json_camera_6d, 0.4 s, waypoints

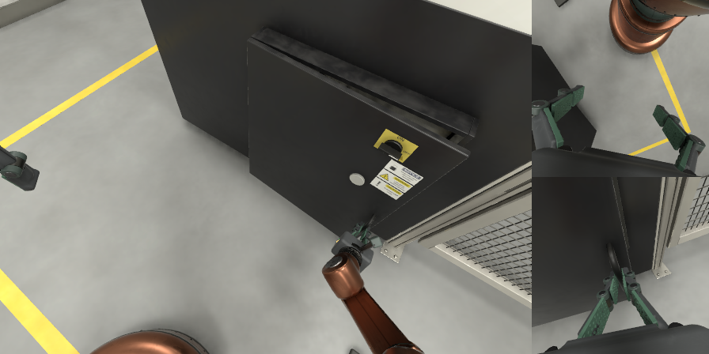R 323 173 809, 52 -25 82, 75 59 -30, 11. L -358 17 287, -5 50 87, -98 14 -13, 138. Camera 1080, 5 -49 -87
{"right": {"position": [0.323, 0.173, 0.809], "rotation": [0.409, -0.766, -0.496, 0.749, 0.592, -0.297], "gripper": 0.011}, "left": {"position": [-0.358, 0.017, 0.287], "rotation": [0.189, 0.856, -0.480, -0.981, 0.141, -0.135], "gripper": 0.138}}

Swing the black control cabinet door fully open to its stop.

{"right": {"position": [0.247, 0.230, 0.773], "rotation": [0.373, -0.774, -0.512, 0.789, 0.555, -0.264], "gripper": 0.000}, "left": {"position": [-0.358, 0.017, 0.287], "rotation": [0.189, 0.857, -0.480, -0.981, 0.142, -0.134], "gripper": 0.138}}
